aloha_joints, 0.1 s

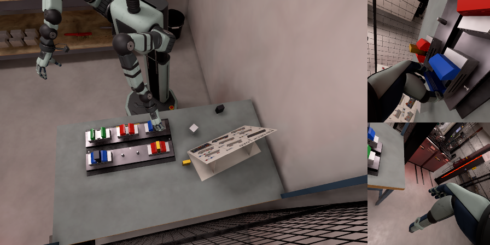R joints 153 19 32 109 38 -10 -9, 539 -159 1178, 0 0 -100, 100 0 0, 81, tips 13 -10 103, 18 89 104, 3 90 105, -11 90 102. L joints 128 -8 -18 127 20 13 40, 387 403 975, -25 24 -94, -69 -73 0, 50, tips 12 -7 104, 18 -70 105, 3 -70 106, -11 -63 102. Torso joints 820. Base. Camera 778 733 2129, -38 -17 -91, -56 82 8
[2.227, -0.144, -0.307, 2.215, 0.352, 0.222, 0.692, 0.62, 0.012, -0.007, 0.104, 0.018, -0.070, 0.105, 0.003, -0.070, 0.106, -0.011, -0.063, 0.102, 2.662, 0.335, 0.566, 1.895, 0.659, -0.167, -0.154, 1.00, 0.013, -0.010, 0.103, 0.018, 0.089, 0.104, 0.003, 0.090, 0.105, -0.011, 0.090, 0.102, 0.820, 0.000, 0.000, 0.000]

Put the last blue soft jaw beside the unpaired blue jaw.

[2.224, -0.144, -0.307, 2.213, 0.352, 0.223, 0.693, 0.30, 0.014, -0.020, 0.103, 0.018, -0.062, 0.104, 0.003, -0.065, 0.104, -0.011, -0.062, 0.102, 2.662, 0.335, 0.566, 1.894, 0.659, -0.168, -0.155, 1.00, 0.013, -0.010, 0.103, 0.018, 0.089, 0.104, 0.003, 0.090, 0.105, -0.011, 0.090, 0.102, 0.820, 0.000, 0.000, 0.000]
